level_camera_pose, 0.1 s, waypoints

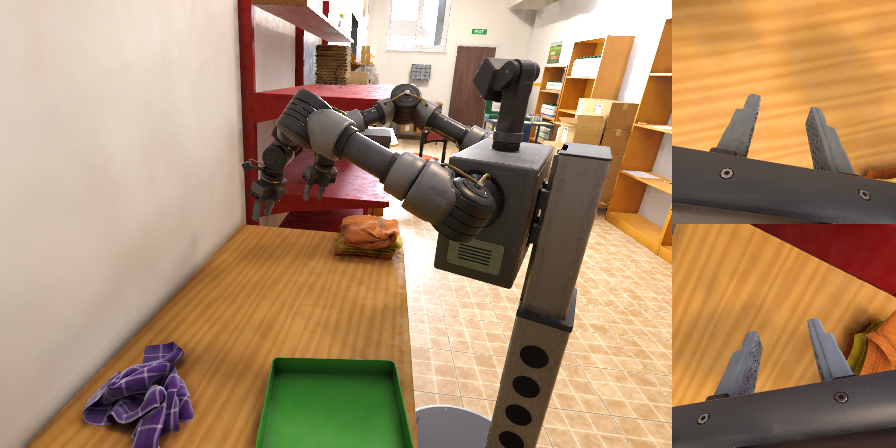R -66 429 1389, -27 91 32, 84 6 54, 44. L -212 427 1173, -27 94 19, 52 -2 85, 44. Base. Camera 1414, 2 36 93, 100 -4 0
R483607597473591532584506554044 L447607543473594519552498585044 B500500500

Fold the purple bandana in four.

R483607597474591532584506554044 L447607543473594520552497585044 B500500626
